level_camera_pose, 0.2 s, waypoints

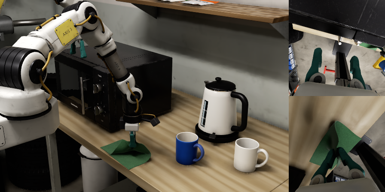R -43 630 1150, 0 100 0, -7 0 -100, 2. L -273 367 1432, 0 100 0, 64 0 -77, 72. Camera 1552, 0 36 93, 100 0 0
R489657537500600500493500400002 L432592608500600500564500423072

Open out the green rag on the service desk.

R489657538500600500493500400000
